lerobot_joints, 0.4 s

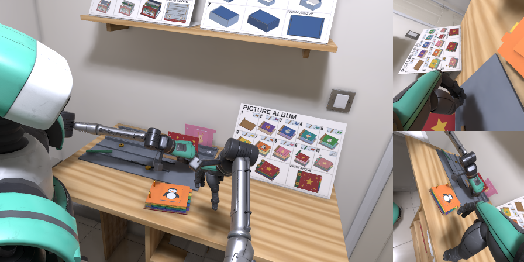R joints 75 27 -59 94 87 -79 -27, 482 19 168, -1 -2 -100, 6 100 -2, 86, tips 15 -4 124, 24 97 126, 6 97 125, -10 41 66, -21 39 60. L joints 33 64 -39 107 23 -43 16, 583 336 46, 40 37 -84, -86 47 -20, 0, tips 14 -45 123, 24 -49 125, 6 -52 124, -10 -43 56, -22 -42 51. Torso joints 241. Base. Camera 147 -502 679, 42 78 -45, 89 -44 8
{"right_j1.pos": 74.8, "right_j2.pos": 27.0, "right_j3.pos": -59.0, "right_j4.pos": 94.2, "right_j5.pos": 87.3, "right_j6.pos": -78.7, "right_j7.pos": -27.2, "right_grip.pos": 89, "right_thumb_x.pos": 15.5, "right_thumb_y.pos": -3.6, "right_thumb_z.pos": 124.4, "right_index_x.pos": 23.7, "right_index_y.pos": 96.9, "right_index_z.pos": 125.5, "right_middle_x.pos": 6.1, "right_middle_y.pos": 97.5, "right_middle_z.pos": 125.3, "right_ring_x.pos": -9.7, "right_ring_y.pos": 40.7, "right_ring_z.pos": 65.8, "right_little_x.pos": -21.4, "right_little_y.pos": 38.9, "right_little_z.pos": 59.6, "left_j1.pos": 32.8, "left_j2.pos": 64.3, "left_j3.pos": -39.4, "left_j4.pos": 107.2, "left_j5.pos": 22.6, "left_j6.pos": -42.8, "left_j7.pos": 15.7, "left_grip.pos": 0, "left_thumb_x.pos": 14.3, "left_thumb_y.pos": -45.2, "left_thumb_z.pos": 122.8, "left_index_x.pos": 24.3, "left_index_y.pos": -49.1, "left_index_z.pos": 124.6, "left_middle_x.pos": 6.1, "left_middle_y.pos": -52.5, "left_middle_z.pos": 123.7, "left_ring_x.pos": -10.0, "left_ring_y.pos": -43.4, "left_ring_z.pos": 55.7, "left_little_x.pos": -21.9, "left_little_y.pos": -41.5, "left_little_z.pos": 50.8, "t1.pos": 241.1, "forward.pos": 0.0, "left.pos": 0.0, "turn_left.pos": 0.0}

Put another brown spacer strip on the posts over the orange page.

{"right_j1.pos": 74.8, "right_j2.pos": 27.0, "right_j3.pos": -59.0, "right_j4.pos": 94.2, "right_j5.pos": 87.2, "right_j6.pos": -78.7, "right_j7.pos": -27.1, "right_grip.pos": 89, "right_thumb_x.pos": 15.5, "right_thumb_y.pos": -3.5, "right_thumb_z.pos": 124.4, "right_index_x.pos": 23.7, "right_index_y.pos": 97.1, "right_index_z.pos": 125.5, "right_middle_x.pos": 6.0, "right_middle_y.pos": 97.6, "right_middle_z.pos": 125.3, "right_ring_x.pos": -9.8, "right_ring_y.pos": 40.8, "right_ring_z.pos": 65.9, "right_little_x.pos": -20.9, "right_little_y.pos": 39.2, "right_little_z.pos": 59.7, "left_j1.pos": 34.0, "left_j2.pos": 73.1, "left_j3.pos": -42.6, "left_j4.pos": 105.0, "left_j5.pos": 37.6, "left_j6.pos": -30.6, "left_j7.pos": 1.6, "left_grip.pos": 0, "left_thumb_x.pos": 16.7, "left_thumb_y.pos": -58.1, "left_thumb_z.pos": 117.3, "left_index_x.pos": 21.8, "left_index_y.pos": -42.3, "left_index_z.pos": 121.7, "left_middle_x.pos": 5.5, "left_middle_y.pos": -47.6, "left_middle_z.pos": 121.1, "left_ring_x.pos": -10.1, "left_ring_y.pos": -42.9, "left_ring_z.pos": 55.8, "left_little_x.pos": -21.4, "left_little_y.pos": -41.1, "left_little_z.pos": 51.3, "t1.pos": 241.1, "forward.pos": 0.0, "left.pos": 0.1, "turn_left.pos": 0.0}
